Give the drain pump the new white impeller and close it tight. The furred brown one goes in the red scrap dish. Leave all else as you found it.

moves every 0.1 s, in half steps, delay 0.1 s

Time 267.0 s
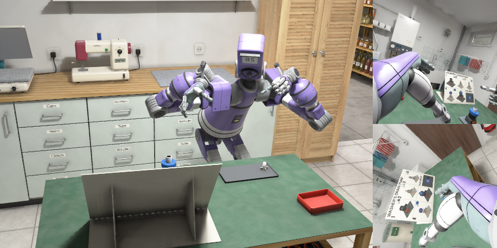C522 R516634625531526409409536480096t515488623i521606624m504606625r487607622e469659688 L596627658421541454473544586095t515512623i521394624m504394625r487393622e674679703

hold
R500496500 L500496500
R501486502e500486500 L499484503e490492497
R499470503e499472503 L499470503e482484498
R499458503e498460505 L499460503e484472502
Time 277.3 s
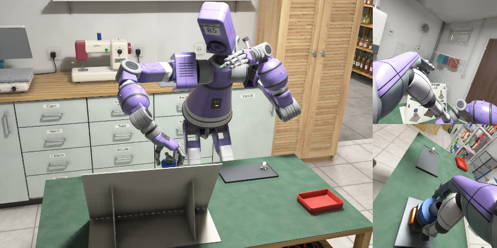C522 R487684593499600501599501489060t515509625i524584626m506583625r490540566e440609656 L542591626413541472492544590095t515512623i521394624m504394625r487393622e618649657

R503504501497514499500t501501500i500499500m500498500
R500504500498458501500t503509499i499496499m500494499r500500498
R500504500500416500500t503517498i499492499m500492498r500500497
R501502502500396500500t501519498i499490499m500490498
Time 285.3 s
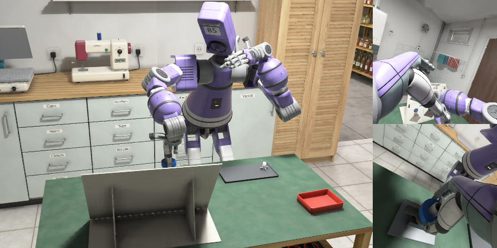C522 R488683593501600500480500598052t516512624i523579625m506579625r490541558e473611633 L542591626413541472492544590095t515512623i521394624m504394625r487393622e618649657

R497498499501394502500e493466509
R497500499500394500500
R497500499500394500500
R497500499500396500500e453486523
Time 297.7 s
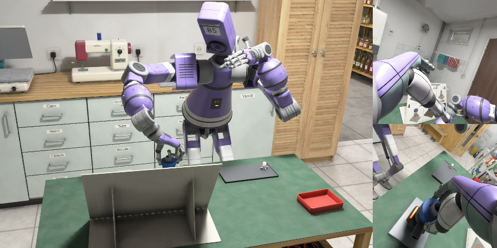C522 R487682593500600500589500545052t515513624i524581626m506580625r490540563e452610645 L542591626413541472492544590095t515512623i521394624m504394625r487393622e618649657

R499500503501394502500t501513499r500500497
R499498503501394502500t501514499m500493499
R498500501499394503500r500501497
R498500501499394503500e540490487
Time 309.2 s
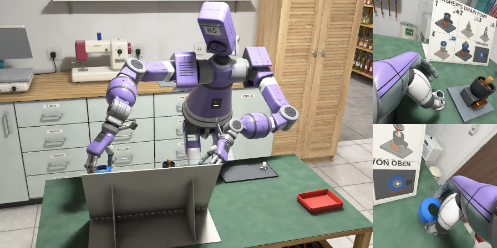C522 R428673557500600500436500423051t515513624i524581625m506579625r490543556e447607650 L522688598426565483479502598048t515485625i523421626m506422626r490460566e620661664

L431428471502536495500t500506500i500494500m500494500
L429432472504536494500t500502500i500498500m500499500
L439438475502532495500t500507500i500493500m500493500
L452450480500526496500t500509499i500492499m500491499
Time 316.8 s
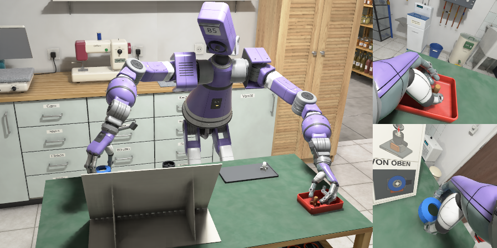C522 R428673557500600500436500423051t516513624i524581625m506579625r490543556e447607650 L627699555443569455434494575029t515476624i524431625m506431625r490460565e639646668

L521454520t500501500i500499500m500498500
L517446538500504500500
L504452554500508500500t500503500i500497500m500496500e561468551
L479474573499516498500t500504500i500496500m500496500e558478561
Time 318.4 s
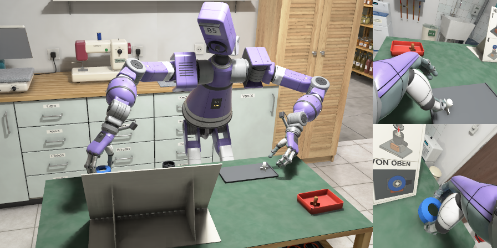C522 R428673557500600500436500423051t516513624i524581625m506579625r490543556e446607650 L599690617432571482474500597060t515491624i524416625m506416625r490460566e667639709

hold
hold
hold
L497508497500502500500t500496500i500503500m500503500e499498492
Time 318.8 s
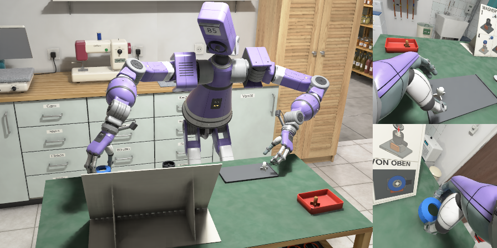C522 R428673557500600500436500423051t516513624i524581625m506579625r490543556e446607650 L596691622431571485478500598067t515494624i524412625m506412625r490460566e668639712

L494514496t500493500i500508500m500508500e498500488
L491516493i500511500m500511500
L491514493t500493500i500507500m500511500
L492516495t500490500i500505500m500510500
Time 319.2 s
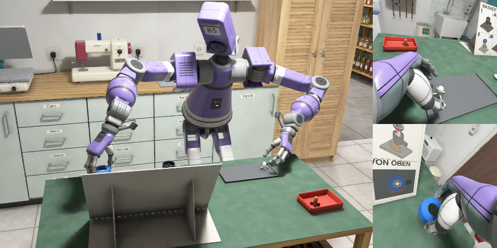C522 R428673557500600500436500423051t516513624i524581625m506579625r490543556e447607650 L595693622431571485479500598055t515489624i524419625m506419625r490460566e667640710

L490514495t500489500i500507500m500506500
L487516494t500490500i500512500m500505500
L488514496t500497500i500505500m500505500
L493510498t500497500i500505500m500505500
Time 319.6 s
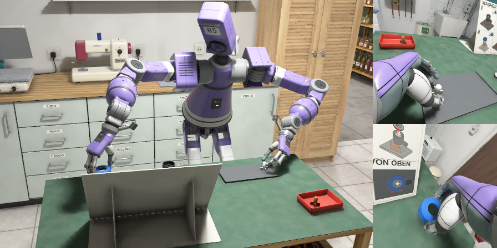C522 R428673557500600500436500423051t516513624i524581625m506579625r490543556e447607650 L592696620431571486479500598034t515478624i524428625m506428625r490460566e666643707

Rt499513498 L497504499498502501500t500497500i500505500m500505500
Li500505500m500505500
Lt500496500i500505500m500505500
Lt500496500i500505500m500505500
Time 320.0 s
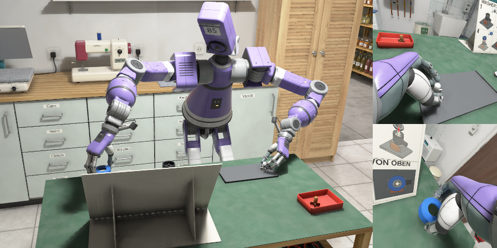C522 R428673557500600500436500423051t515513624i524581625m506579625r490543556e447607650 L591698620431571486480500598024t515475624i524435625m506434625r490460566e665644707

Lt500496500i500505500m500505500
Lt500496500i500505500m500505500
Lt500496500i500506500m500505500
Lt500496500i500506500m500505500
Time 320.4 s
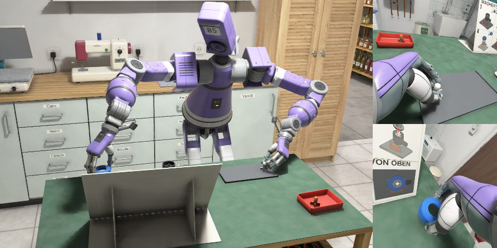C522 R428673557500600500436500423051t515513624i524581625m506579625r490543556e447607650 L591698620431570486480500598014t515470624i524441626m506441625r490460566e665644707

Rt502513499 Lt500496500i500506500m500505500
L500496500t499500500i499501500m500506500
L500478500t500495499i499503499m500501499
L496454500t500492498i499503498m500501498r500500497
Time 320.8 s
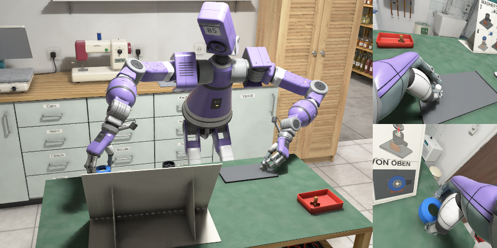C522 R428673557500600500436500423051t515513624i524581625m506579625r490543556e447607650 L591697620431571486480500598009t515469625i525445626m506445626r490460566e666644707

L480432499505500496500t501492498m500500498
L461420498508502493500t501492498i499504499m500503499r500500497
L438416496510504487500r500499498
L425418495514504486500i499505499m500504499r500499498e478468421
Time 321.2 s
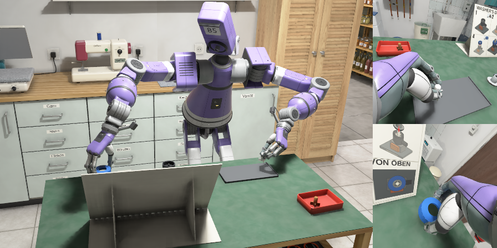C522 R428673557500600500436500423051t516513624i524581625m506579625r490543556e447607650 L587684620432573488480498598008t515468625i524445626m506444625r490460563e666639704

L421420496516504485500m500504498r500499498
L417422496515506483500t501492498i499505498r500499498
L411430492512504487500
L406444485509502490500r500500499
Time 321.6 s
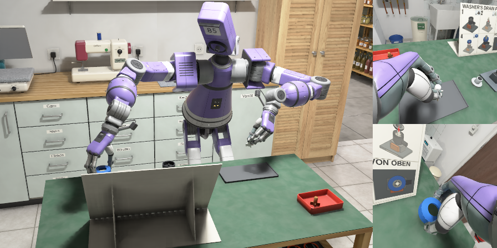C522 R428673557500600500436500423051t516513624i524581625m506579625r490543556e447607650 L571667619441581498483490598007t515468625i524445626m507445625r490459560e659632686

L398460480506500493500e417468403
L395474474502498495500e410474413
L396492470499496498500e409490426
L397508467496496501500e410506439
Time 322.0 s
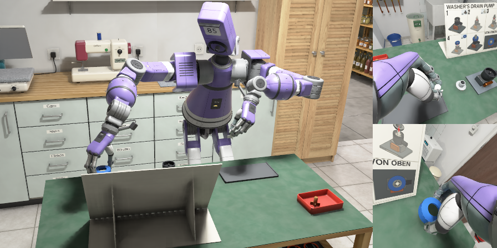C522 R428673557500600500436500423051t516513624i524581625m506579625r490543556e447607650 L550658615446584502482486597007t515468625i524445626m507445625r490458560e642625665

L398520465493494505500e407518448
L397524463491494505500e408518456
L399526462491494505500
L397526463491494505500
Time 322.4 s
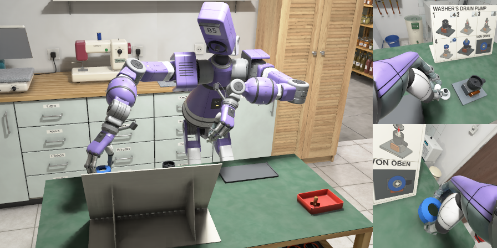C522 R428673557500600499436500423051t516513624i524581625m506579625r490543556e447607650 L528661608444583497479489597007t515468625i524445626m507445625r490458560e622627654

L398526465491492505500
L402526463491492505500e402520486
L402528463490494506500e401516494
L404528464490494506500e399518501
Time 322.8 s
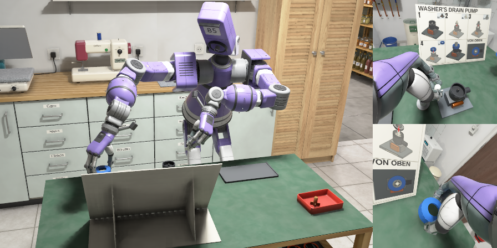C522 R428673557500600500436500423051t516513624i524581625m506579625r490543556e447607650 L506666600442581490475493596007t515468625i524446626m507445625r490459560e601632649

L424536471493494505500e417524507
L452542480495496504500e445526508
L479528489
L496510495
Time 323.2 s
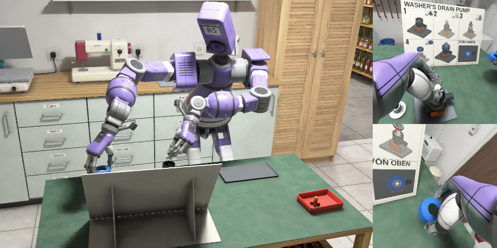C522 R428673557500600500436500423051t516513624i524581625m506579625r490543556e447607650 L489674594440578485471497596007t515468625i524446626m507445625r490459560e583636650

hold
hold
hold
hold
L500506496500504500500t502492498i499504499r500500499
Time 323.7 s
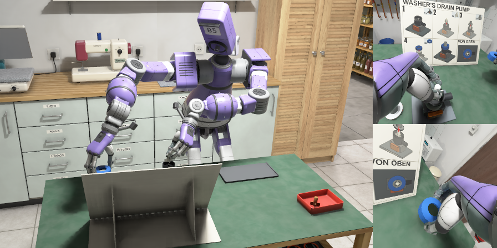C522 R428673557500600500436500423051t516513624i524581625m506579625r490543556e447607650 L489675593439578484471498596007t515468625i524446626m507445625r490459560e582637650

L502512493502508499500
L502516495
L501514497500504500500
L499512498
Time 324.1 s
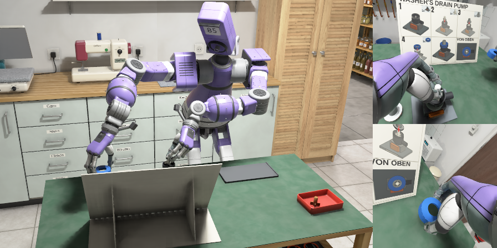C522 R428673557500600500436500423051t516513624i524581625m506579625r490543556e447607650 L489677593439578487475497597007t516468625i524445626m507445625r490459559e583638650

L500514500500500500500
L500514500
L500512500
L500506500
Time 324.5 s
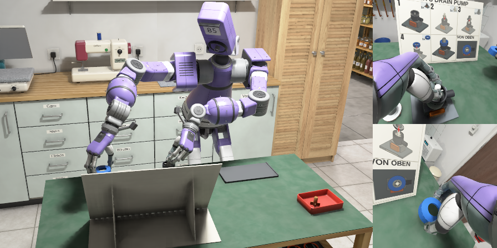C522 R428673557500600500436500423051t516513624i524581625m506579625r490543556e447607650 L489680592439578487475497597007t516468625i524445626m507445625r490459559e583640651

hold
L500500500
hold
Lt501494499i499504499m500502500
Lt500498500i500501500m500501500
Lt500501500i500499500m500499500
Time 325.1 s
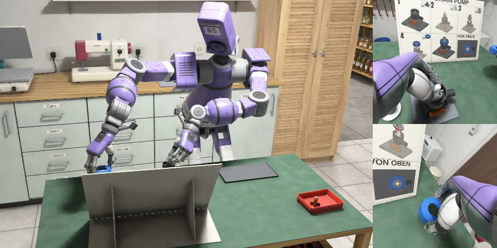C522 R428673557500600500436500423051t516513624i524581625m506579625r490543556e447607650 L489681592439578487475497597007t516468625i524445626m507445625r490459559e583640651

Lt500501500
Lt500502500i500498500m500498500
Lt500502500i500497500m500497500
Lt500505500i500493500m500492500r500500501
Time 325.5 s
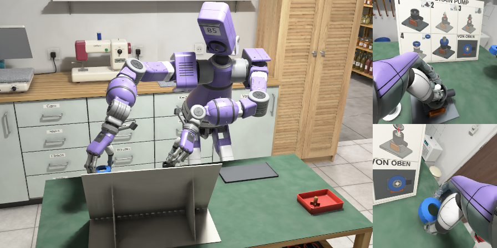C522 R428673557500600500436500423051t516513624i524581625m506579625r490543556e447607650 L489681592439578487475497597011t516470625i525444626m507444626r490459559e583640651

Lt500509500i499486500m500487500r500501504
Lt500510499i499486499m500487500r500501505
Lt500506499m500487500r500501505
Lt500501499i500496499m499489500r500500504
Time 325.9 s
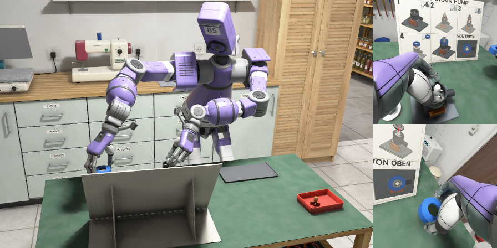C522 R428673557500600500436500423051t516513624i524581625m506579625r490543556e447607650 L489681593439578487476497597029t515478625i524432626m507435625r490459562e583640651

Lm499491501
L504500499m499492502
L516482502
L531460507t499502500i500498500m500499500e539476491
